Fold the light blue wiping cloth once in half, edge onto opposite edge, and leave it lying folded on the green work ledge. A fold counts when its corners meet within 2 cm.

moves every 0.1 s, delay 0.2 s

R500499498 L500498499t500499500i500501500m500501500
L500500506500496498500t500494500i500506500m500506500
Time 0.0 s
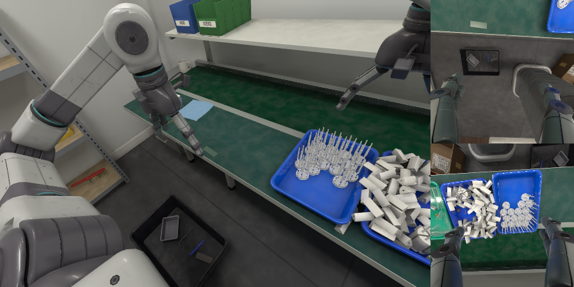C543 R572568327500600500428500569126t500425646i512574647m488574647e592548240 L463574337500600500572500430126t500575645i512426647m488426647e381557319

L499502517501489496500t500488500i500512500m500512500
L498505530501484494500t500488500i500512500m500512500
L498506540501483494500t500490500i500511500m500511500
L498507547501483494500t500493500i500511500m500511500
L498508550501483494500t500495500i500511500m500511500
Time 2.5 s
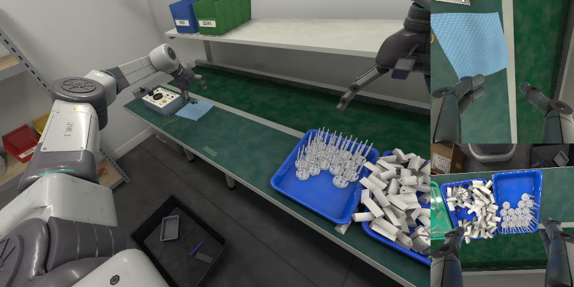C543 R572569327500600500428500570126t500425646i512574647m488574647e592548240 L462612453532589533569454556060t500539645i512462646m488462646e415545342

L501510509502487495500
hold
L500499497501498499500
hold
L500498497
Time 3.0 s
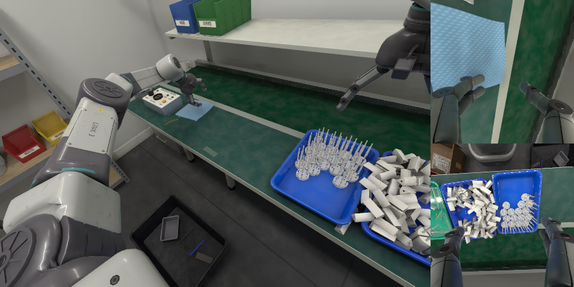C543 R572568327500600500428500570126t500425646i512574647m488574647e592548240 L463619461531586541552449568060t500539645i512462646m488462646e424549345

hold
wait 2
L500496496
L500495495
hold
L500496496
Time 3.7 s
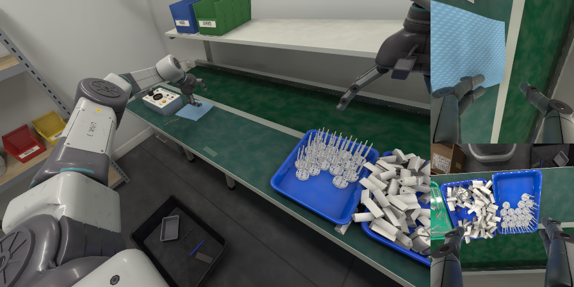C543 R572569327500600500428500570126t500425646i512574647m488574647e592548240 L463619460531586541552448568060t500539645i512462646m488462646e423549345

hold
hold
L500506499
L501513500
L501518500500499500500e516511505
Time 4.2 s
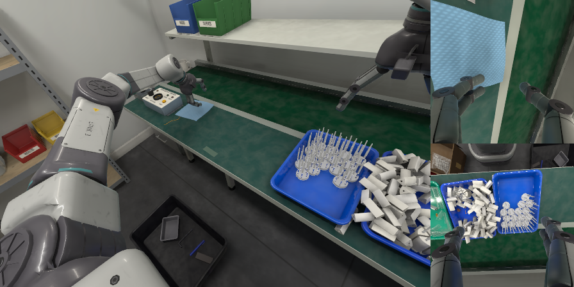C543 R572569327500600500428500570126t500425646i512574647m488574647e592548240 L463619460531586541552448568060t500539645i512462646m488462646e422548345

L501515500e516507504
L501509499e513506503
L500505498e510506501
L500503497
L500501497
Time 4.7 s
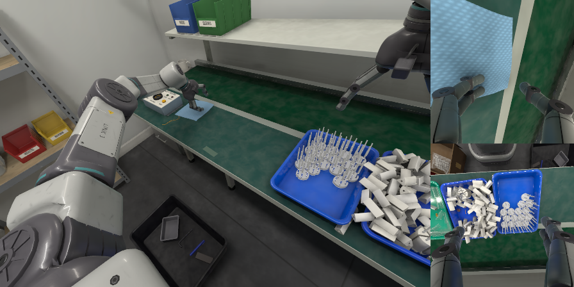C543 R572568327500600500428500569126t500425646i512574647m488574647e592548240 L463627461531586541551448569060t500539645i512462646m488462646e426551346

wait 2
L500498497
hold
L501499497
L505499494500499501500i500499501m500499501
L511499491499499501500
L518498488498500501500
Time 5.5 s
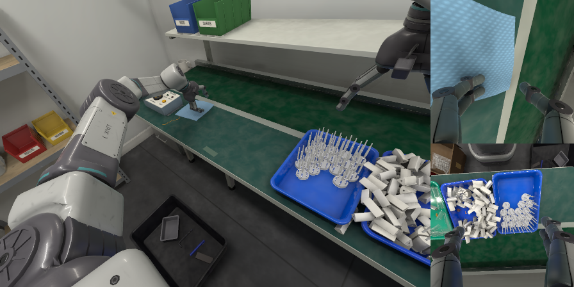C543 R572568327500600500428500570126t500425646i512574647m488574647e592548240 L463629461531586542551448569059t500539645i512463646m488463646e428551347

L522499484497501502500
L528499479497501502500i500498500m500498500
L530499475497501502500i500497500
L531499472496502503500m500497500
L531499470496503503500
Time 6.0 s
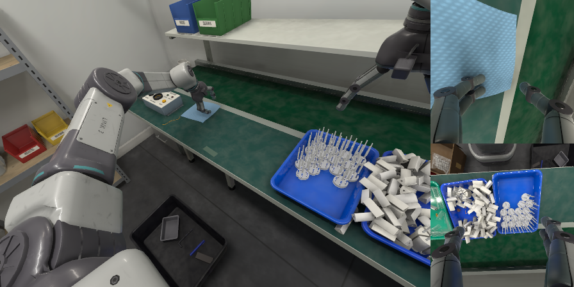C543 R572568327500600500428500570126t500425646i512574647m488574647e592548240 L474629454528588538553453570058t500539645i512463647m488463647e429545346

L530499469496504503500
L529500468496504503500m500497500
L529500469496503503500
L528500468496503503500
L527500468496504503500
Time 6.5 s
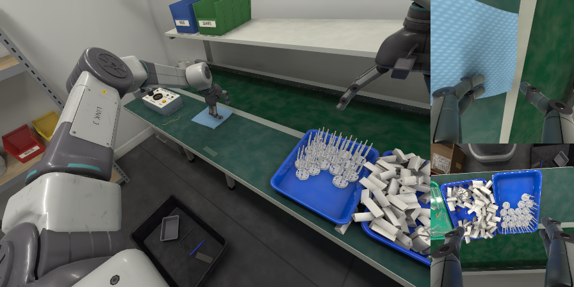C543 R572568327500600500428500570126t500425646i512574647m488574647e592548240 L489629439525592531560461570059t500539645i512462646m488463646e432535346

L528500467496504502500i500497501m500497501
L526500468496503502500
L527501468496502503500
L528501468496501503500
L528501469496500503500i500498500
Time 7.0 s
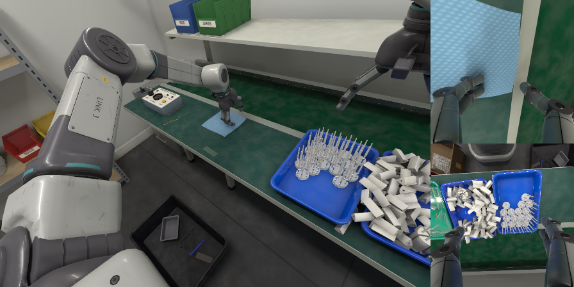C543 R572568327500600500428500570126t500425646i512574647m488574647e592548240 L502630423521595523566469569060t500539645i512462647m488462647e438527345

L528500469496500503500
L528500470496500503500
L525500474497499502500
L522499478498499502500m500499500
L517499483498500501500
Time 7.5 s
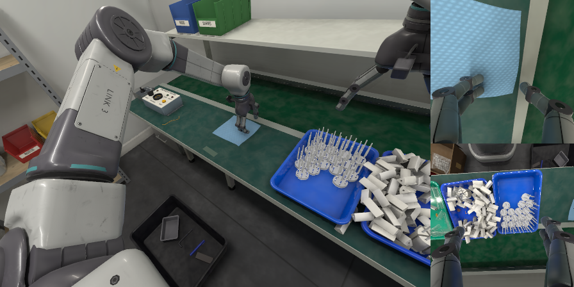C543 R572568327500600500428500570126t500425646i512574647m488574647e592548240 L516630408515598516568478570061t500539645i512461647m488461647e449521343

L512499488i500501500
L506498493499500500500
Lm500500499
Li500501500m500501500
hold
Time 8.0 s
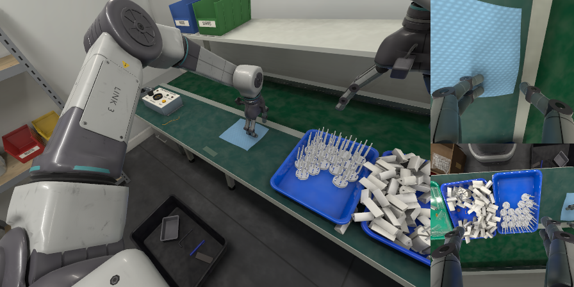C543 R571568327500600500428500570126t500425646i512574647m488574647e592548240 L522631401513598514568481570061t500539645i512461647m488461647e456519341

L500497498
L500493499
L500489499e499502501
L497485500499500501500e495505503
L493483501497500503500e493508504
L487485502495500505500e494511505
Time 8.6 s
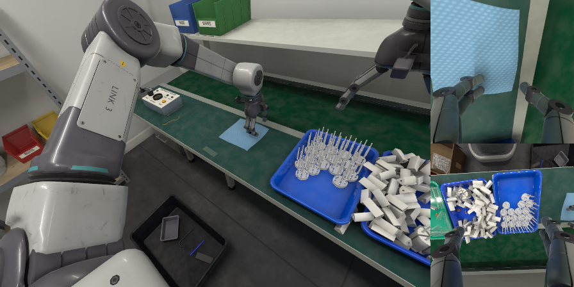C543 R571568327500600500428500570126t500425646i512574647m488574647e592548240 L522628401513598513568481571060t500539645i512462647m488462647e455518341

L481489503494500506500e493512505
L478492503494500506500e491513505
L477494501495500505500e492514506
L478498500495500505500e493514505
L483498501496500504500e499511504
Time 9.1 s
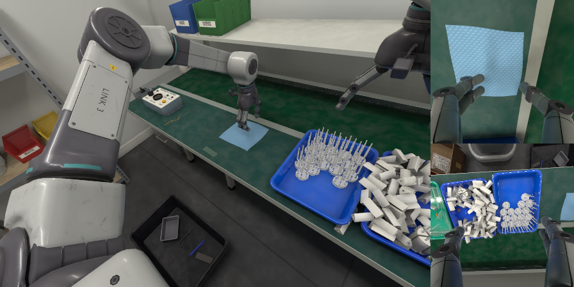C543 R572568327500600500428500569126t500425646i512574647m488574647e592548240 L514623403504600505569494572060t500539645i512462647m488462647e449521343

L491499499e502509503
Le505505502
L500498498
hold
hold
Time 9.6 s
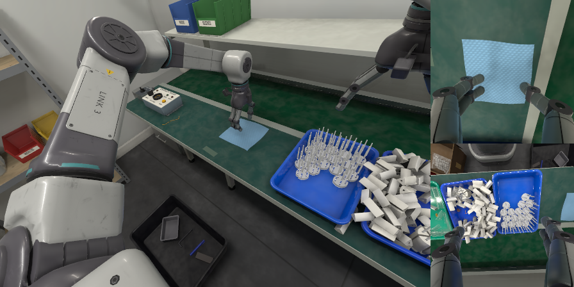C543 R572568327500600500428500570126t500425646i512574647m488574647e592548240 L508623404500600500570500572060t500539645i512462647m488462647e445524344

hold
L500499500
hold
hold
hold
L496505494502500498500
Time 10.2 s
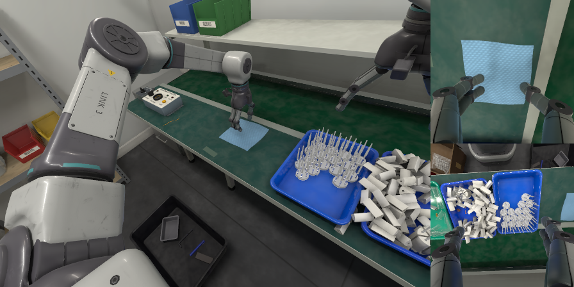C543 R572569327500600500428500570126t500425646i512574647m488574647e592548240 L508624404500600500570500572060t500539645i512462647m488462647e446525344

L493512489504500496500
L493515489505500496500
L497513493505500496500
L498511496503500497500
L499507498502500498500
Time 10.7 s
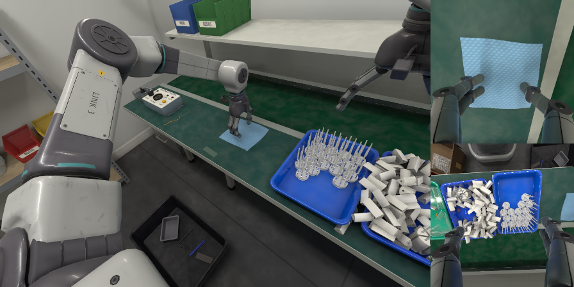C543 R572569327500600500428500570126t500425646i512574647m488574647e592548240 L506629401505600505570493572060t500539645i512462647m488462647e441524344

L500504499
L499501498
L496501495
L491501491
L486500485
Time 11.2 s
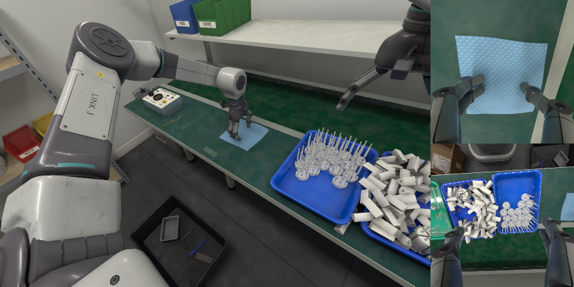C543 R572569327500600500428500570126t500425646i512574647m488574647e592548240 L506632401507599508569490571059t500539645i512462647m488462647e439525344

L482500479
L478500474i500495500m500495500
L474500471
L471500470i500494501m500494501
L472500470i500494501m500494501
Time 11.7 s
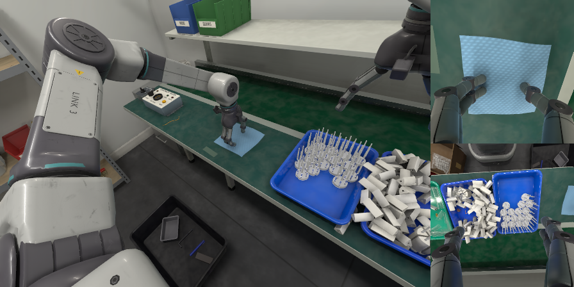C543 R572569327500600500428500570126t500425646i512574647m488574647e592548240 L498632392507599508569489571056t500539645i512465646m488465646e431521342

L475500473i500494501m500494501
L478501476i500494501m500494501
L482502481
L487502485m500493501
L492503490i500493501
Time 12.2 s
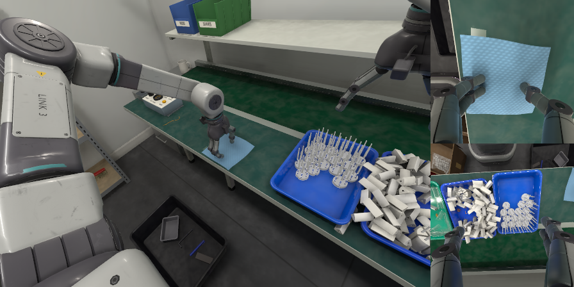C543 R572569327500600500428500570126t500425646i512574647m488574647e592548240 L486632380508599508569489571058t500539645i512464646m488464646e417517336

hold
Li500492500m500492500
Li500491500m500491500
L496502496m500490501
L495502495i500490501m500490501
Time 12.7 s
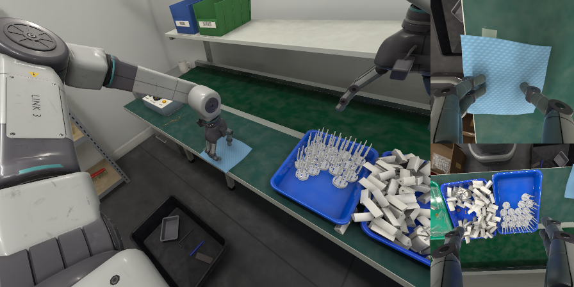C543 R572569327500600500428500570126t500425646i512574647m488574647e592548240 L484632378507599508569489571057t500539645i512464646m488465646e415517335

L495501494m500490501
L494502494m500490501
L494502494i500492501
hold
L496502496
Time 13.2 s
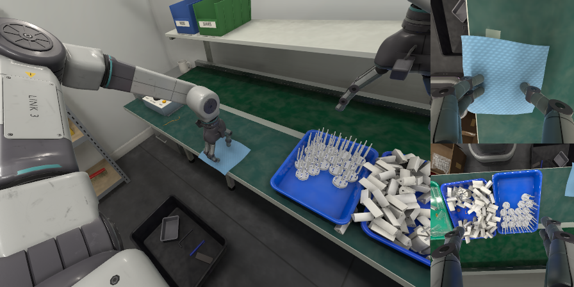C543 R572569327500600500428500570126t500425646i512574647m488574647e592548240 L483632377507599508569489571060t500539645i512461646m488462646e414516334

Li500493501
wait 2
L501493492504502496500
L502486486509504492500i500496501m500496501
L492485479513503488500t500496500i500505500m500505500e472486475
L479491474514501487500t500498500i500501499m500501499e472481469
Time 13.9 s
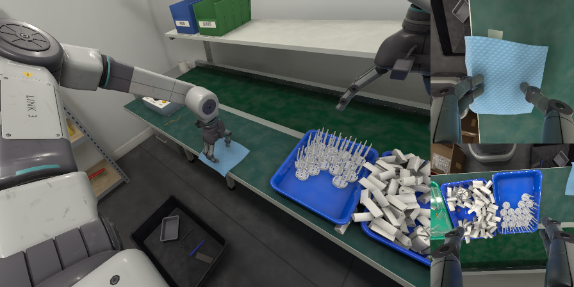C543 R572569327500600500428500570126t500425646i512574647m488574647e592548240 L482631376509599509570488571063t500539645i512459647m488458647e412516333

L476504474513500487500t500498500i500504499m500504499e484482476
R500498499 L479513477512500488500t500498500i500505500m500505500e505480489
L486517483509501490500i500505500m500505500e506493500
L495514492508501492500t500498500i500505500m500505500e489515503
R500500499 L498512499508500492500t500498500i500502500m500502500e469534500
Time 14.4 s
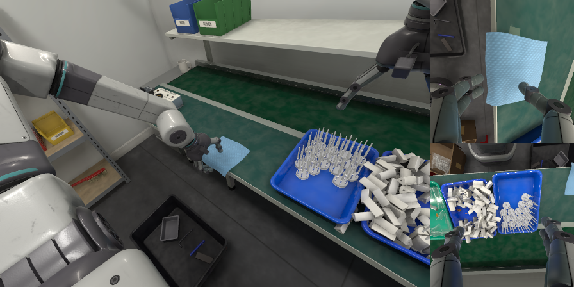C543 R572568327500600500428500570126t500425646i512574647m488574647e592548241 L475631365531590531565456562059t500536646i512461647m488461647e403505321

L501509503508499492500t500492499i500505499m500505499e463542497
L504508505510499491500t500496500i500505500m500505500e462549494
L508505506511500490500t500495500i500505500m500505500
L507499504510500491500t500497500i500505500m500504500
L504492502508500493500t500495500i500505500m500507500
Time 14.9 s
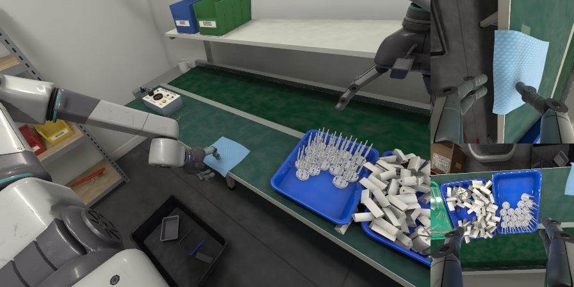C543 R572568327500600500428500570126t500425646i512574647m488574647e592548240 L474637365545578543556438554046t500530645i512468646m488467646e389520318

L499489498505500496500t500495500i500505500m500505500e488509490
L497489496503500498500t500493500i500507500m500507500
L496490496t500495500i500511500m500510500
L497493497499500501500t500493500i500512500m500511500
L498496497498500502500t500490500i500511500m500512500
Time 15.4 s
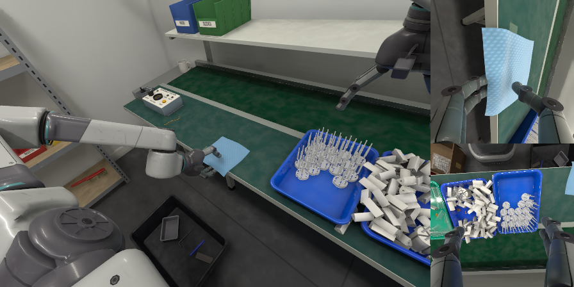C543 R572568327500600500428500570126t500425646i512574647m488574647e592548240 L476634366554567551549426546032t500524645i512475647m488475646e380529313

Lt500494499i500503499m500503499
R500498498 L499500497499500501500t500486494i500509496m500509496e500504501
L498500497498500502500t500497500i500501500m500504500e500503501
L498497498494500506500i500498501m500502501e511489508
L499493500490500511500t500502503m500500502e523474515
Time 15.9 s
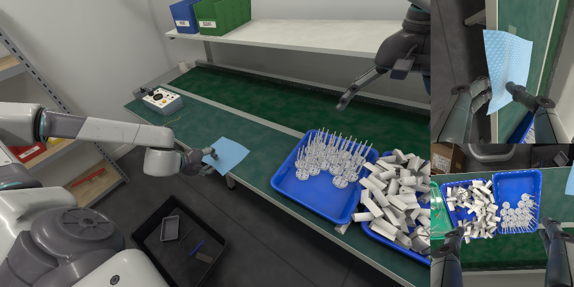C543 R572569327500600500428500570126t500425646i512574647m488574647e592548240 L475633365552569550550428548008t500512644i512487646m488487645e380526312

L502492501488500513500t500498502m500503501e531470519
L505493501487500513500m500504500e533474520
L505494502487500513500t500495500m500505500e528483518
L504495502486500513500t500494500m500505500e518499517
L504497501486500513500t500494500m500505500e508514517
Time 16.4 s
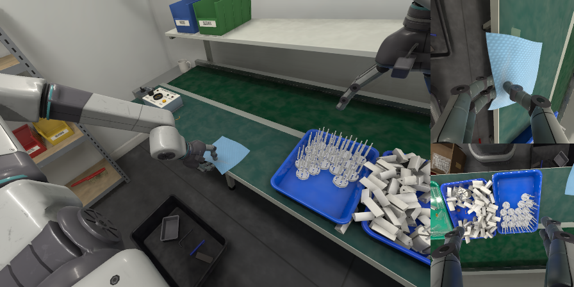C543 R572568327500600500428500570126t500425646i512574647m488574647e592548240 L475631365537585537562447559004t500509646i512486646m488491647e391515317

L505497502486501513500t500494500m500505500e507522519
L504498502486500513500t500496499i500501500m500505499
L504498503487500513500t500487493i500509497m500511495
L504496504487500514500t500478486i500517493m500519490
L504496503487500514500t500473482i500520491m500524487
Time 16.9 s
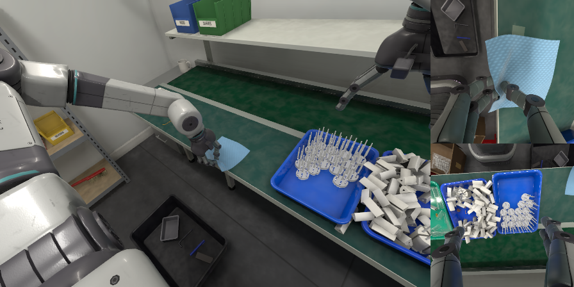C543 R572568327500600500428500570126t500425646i512574647m488574647e592548240 L476631367515598514571480567000t500505647i512485647m488493648e398518326

L505496504487500514500
L506497505487500513500
L507498506487500513500
L508498506487500513500
L509497507487500514500
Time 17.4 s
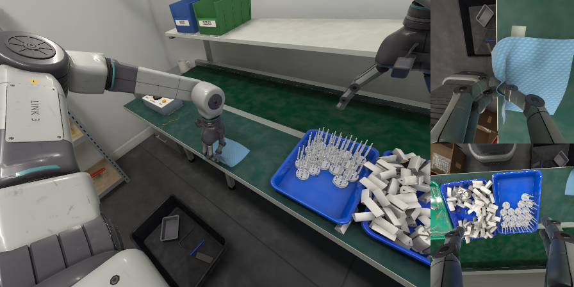C543 R572568327500600500428500570126t500425646i512574647m488574647e592548240 L478630369489599490572515568000t500502645i512491645m488494647e415521336

L510497508488500513500
L507498504492500508500
hold
hold
L499497499501500499500
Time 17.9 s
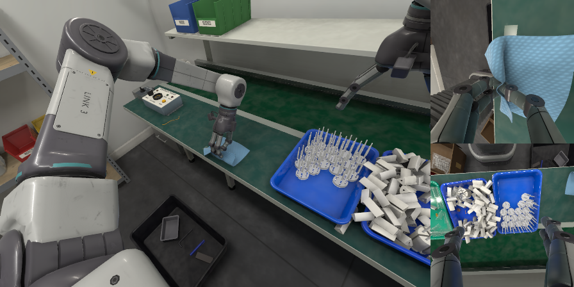C543 R571568327500600500428500570126t500425646i512574647m488574647e591548240 L482629372468590470565544562000t500502645i512491645m488494647e437523343

hold
hold
L502499505496500504500
L504500511493500508500
L506500513492500509500
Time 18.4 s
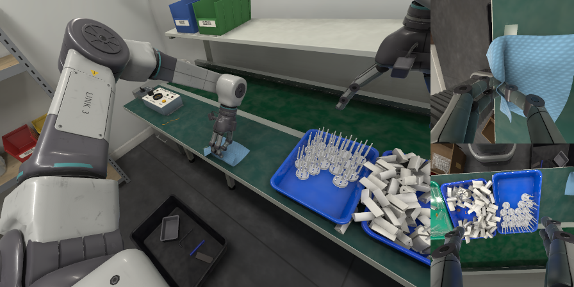C543 R572568327500600500428500570126t500425646i512574647m488574647e592548240 L482629372468590470565544562000t500502645i512491645m488494647e437523343

L507500512493500508500
L507499511495500506500
L506498510496500504500
L504498506
hold
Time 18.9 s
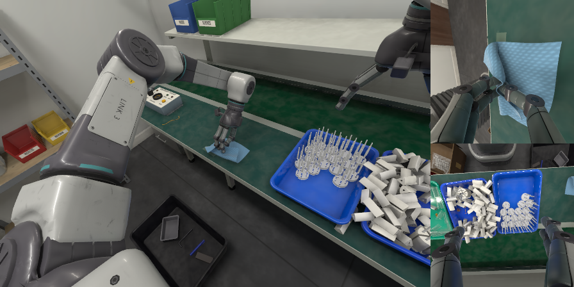C543 R571568327500600500428500569126t500425646i512574647m488574647e592548240 L485630379457580459558559556000t500502645i512491645m488494647e453531345

hold
hold
hold
hold
hold
